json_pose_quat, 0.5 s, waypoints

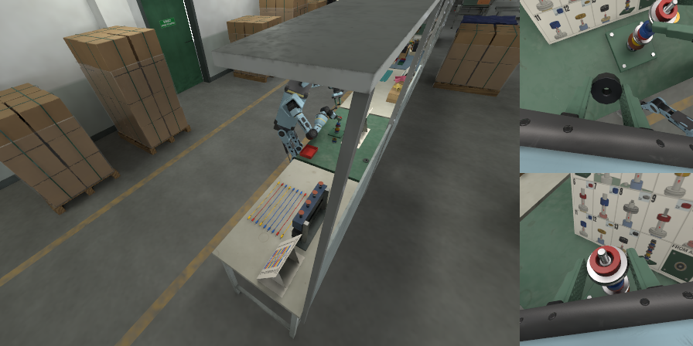R 498 -35 1020, 76 34 -55, 41 -91 0, 56. L 461 155 1084, 31 -38 -87, -77 -64 0, 38. Base. Camera 442 -2267 2272, -28 67 -69, 94 32 -7
{"right": {"position": [0.498, -0.035, 1.020], "rotation": [0.098, -0.860, -0.185, -0.465], "gripper": 0.056}, "left": {"position": [0.461, 0.155, 1.084], "rotation": [0.109, 0.876, -0.412, 0.225], "gripper": 0.038}, "base": [0.000, 0.000, 0.000]}

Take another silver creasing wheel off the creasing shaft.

{"right": {"position": [0.499, -0.038, 1.075], "rotation": [0.098, -0.860, -0.185, -0.466], "gripper": 0.045}, "left": {"position": [0.460, 0.156, 1.084], "gripper": 0.033}}
